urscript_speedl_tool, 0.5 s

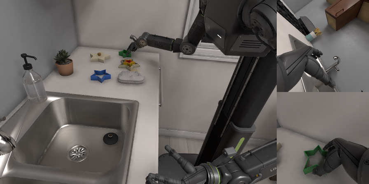R -52 528 1254, -59 81 -1, -3 0 100, 44, tips 12 0 104, 12 77 105, 5 37 62, -8 34 56, -18 33 50. L 77 399 266, -85 -17 50, 50 3 86, 81, tips 13 10 103, 18 -89 104, 3 -89 105, -11 -90 102, -24 -88 86. Base. Camera 1472, 3 58 82, 100 -5 0

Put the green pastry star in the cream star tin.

speedl(in_tool([0.000, 0.000, 0.000, 0.00, 0.00, 0.00]), a=5) # right
rq_move(199) # right
set_thumb([0.003, 0.030, -0.002]) # right
set_index([0.003, -0.034, -0.003]) # right
set_middle([0.000, 0.000, -0.007]) # right
set_ring([0.000, 0.000, -0.003]) # right
set_little([0.000, 0.000, -0.006]) # right
speedl(in_tool([0.000, 0.000, 0.000, 0.00, 0.00, 0.00]), a=5) # left
rq_move(0) # left
set_thumb([0.000, 0.000, 0.000]) # left
set_index([0.000, 0.000, 0.000]) # left
set_middle([0.000, 0.000, 0.000]) # left
set_ring([0.000, 0.000, 0.000]) # left
set_little([0.000, 0.000, 0.000]) # left
set_base([0.000, 0.000, 0.000])
